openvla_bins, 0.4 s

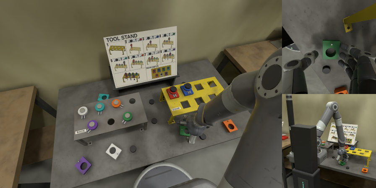R 285 224 793, 2 50 87, 17 -85 49, 68, tips 0 -47 176, 30 44 178, 0 44 178, -30 44 178. Base. Camera 839, 0 -54 -84

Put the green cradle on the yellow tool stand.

127 128 136 128 128 128 114 128 128 128 128 128 128 128 128 128 128 128 128 128 128 128
